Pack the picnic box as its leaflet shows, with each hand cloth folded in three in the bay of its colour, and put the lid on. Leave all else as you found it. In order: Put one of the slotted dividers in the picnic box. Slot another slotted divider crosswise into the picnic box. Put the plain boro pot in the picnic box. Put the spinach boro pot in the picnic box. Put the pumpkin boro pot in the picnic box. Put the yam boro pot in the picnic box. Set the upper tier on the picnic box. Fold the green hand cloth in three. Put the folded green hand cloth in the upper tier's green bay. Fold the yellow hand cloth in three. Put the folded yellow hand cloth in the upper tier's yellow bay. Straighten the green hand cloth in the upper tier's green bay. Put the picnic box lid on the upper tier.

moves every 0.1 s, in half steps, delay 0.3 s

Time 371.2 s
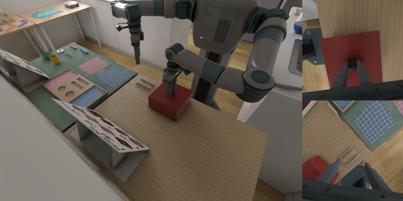C548 R476628457500600501498499600081e446576534 L525654404501600501440502420027e590590350

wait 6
L503498500500500500514
L503498500500500500505
L503498500500500500493
L503498500500500500496
L503498500500500500511
hold
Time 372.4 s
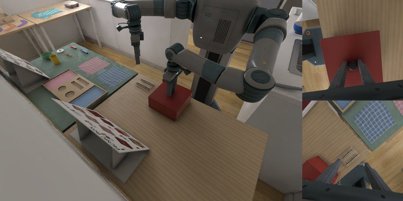C548 R476628457500600501498499600081e446576534 L525654404502600501439502420034e590590350

hold
hold
L501498502500500500515
hold
hold
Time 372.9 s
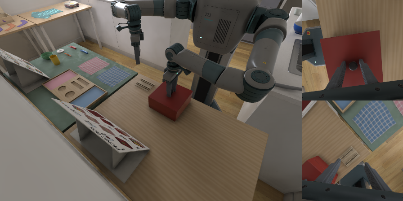C548 R476628457500600501498499600081e446576534 L525654404502600501439502420045e590590350

hold
L503502500501502502500
L503510500500502503500
L503518500
L502522499498502501500
L502522499498502501500
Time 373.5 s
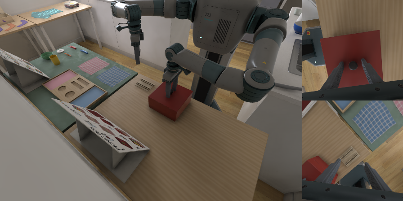C548 R476628457500600501498499600081e446576534 L525654404501600501439502421060e590590350

L502520499
L502518499
L502516499
hold
L502514499
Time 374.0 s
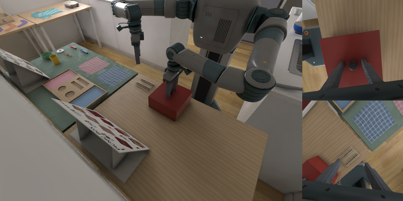C548 R476628457500600501498499600081e446576534 L525654404500600500439500421060e590590350

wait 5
L502516499
hold
hold
L502504499500500500500
L502506499
L503498498
L503486498
L505474496
L506464501
L504462502
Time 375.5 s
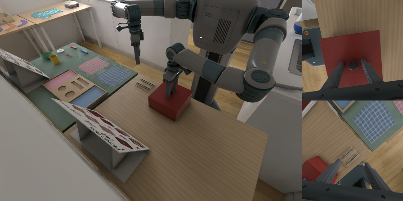C548 R476628457500600501498499600081e446576534 L525654404500600500439500421060e590590350

L502462503
L503460500
L509460495500502500505
L523458487
L535458480500502500500
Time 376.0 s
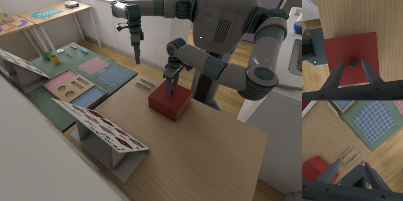C548 R476628457500600501498499600081e446576534 L525647404500600500439500421060e590586349

L547460473500504500500
L557462468
L565464467500504500500
L567464465500504500504
L570466466500504500500
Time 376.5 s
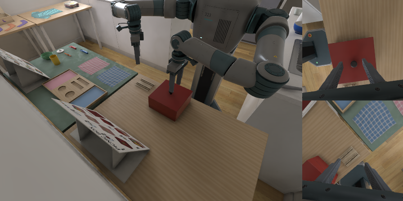C548 R476628457500600501498499600081e446576534 L530638400500600500438499422065e595581346

L570470466500504500500
L570474466500506497500
L571476465500508497505
L576480464500508497500
L580484463500510500500
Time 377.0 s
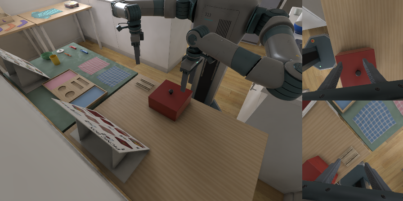C548 R476628457500600501498499600081e446576534 L544631393499600500435499424069e609576339

L582488462500510500500
L582492462500510500504
L579492461499510498500
L574490465499510498500
L562490469500508500500
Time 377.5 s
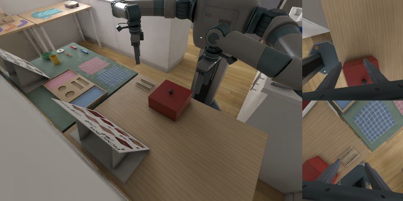C548 R476628457500600501498499600081e446576534 L561627384499600500430499428074e628575334

L550492476502506499500e558492500
L533494484
L520494490499502498504
L509496495
L504498499500502500497
